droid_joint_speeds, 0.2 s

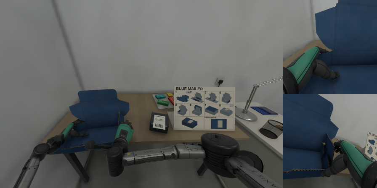R joints 69 16 -93 105 -6 -94 114, 514 64 839, 51 16 -85, 84 -33 44, 86, tips 14 -4 125, 21 97 125, 4 97 125, -13 98 122, -27 95 107. L joints 15 17 13 84 70 -38 -15, 617 311 777, 49 -58 -65, -87 -31 -38, 78, tips 24 -7 126, 21 -102 126, 4 -99 125, -12 -97 122, -28 -97 106. Torso joints 215. Base. Camera 164 -9 1289, 86 -9 -50, -9 -100 2

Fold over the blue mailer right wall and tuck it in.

[0.23, 0.20, -0.14, 0.09, 0.11, 0.66, -0.23, 0.11, 0.000, 0.000, 0.000, 0.000, 0.000, 0.000, 0.000, 0.000, 0.000, 0.000, 0.000, 0.000, 0.000, 0.000, 0.000, -0.01, -0.01, 0.00, -0.01, 0.01, 0.01, -0.02, 0.10, 0.000, 0.000, 0.000, 0.000, 0.000, 0.000, 0.000, 0.000, 0.000, 0.000, 0.000, 0.000, 0.000, 0.000, 0.000, 0.001, 0.000, 0.000, 0.00]
